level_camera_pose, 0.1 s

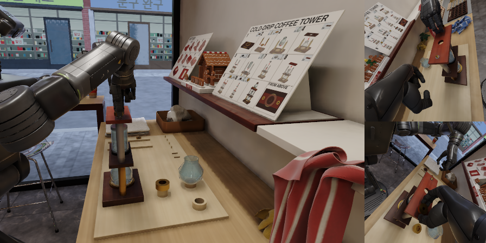R -198 186 759, 1 100 -1, -27 1 96, 28, tips 15 25 125, 23 69 126, 6 68 126, -10 40 66, -22 39 59. L -269 188 1026, 0 100 0, -81 0 58, 11, tips 17 -28 107, 17 -65 108, 7 -43 74, -10 -40 66, -22 -39 59. Base. Camera 1281, 1 27 96, 100 -2 0
R451547440501600499473501596028t500500500i500500500m500500500r500500500l500500500 L433547507500600500419500558011t500500500i500500500m500500500r500500500l500500500 B500500500

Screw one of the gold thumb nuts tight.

R450547440500600499430500571010t500506500i500493500m500494500r500500501
